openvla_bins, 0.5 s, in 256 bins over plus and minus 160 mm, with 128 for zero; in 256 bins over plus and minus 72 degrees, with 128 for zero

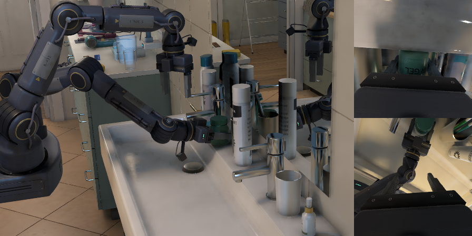R -2 -82 1852, 6 95 32, 80 15 -59, 78. L 152 50 1992, 88 5 48, -45 -26 85, 67. Camera 792, -6 -94 -32

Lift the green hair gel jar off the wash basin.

132 132 135 123 127 131 181 109 119 115 128 128 128 132
